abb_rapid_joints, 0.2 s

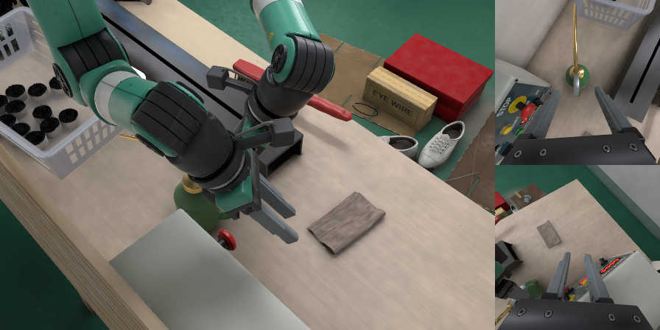R joints 8 26 94 -153 100 -47, 464 -154 227, 35 40 -85, 75 -66 0, 28. L joints -33 41 55 -155 105 -108, 298 -115 168, -36 -25 -90, -56 83 0, 68. Torso joints 356. Base. Camera 717 -462 852, -45 42 -79, 69 72 -1
T_ROB_R: MoveAbsJ [7.8,25.8,94.3,-153.2,99.9,-47.0], vmax, fine, tool0;
T_ROB_R: g_MoveTo 27.5;
T_ROB_L: MoveAbsJ [-33.5,41.0,55.1,-155.3,104.9,-107.8], vmax, fine, tool0;
T_ROB_L: g_MoveTo 68.4;
Set_torso [355.8];
Set_base [0.0,0.0,0.0];

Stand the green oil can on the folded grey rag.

T_ROB_L: MoveAbsJ [-36.3,40.3,50.8,-155.6,100.1,-108.6], vmax, fine, tool0;
T_ROB_L: g_MoveTo 65.4;
Set_base [0.0,-0.2,0.0];
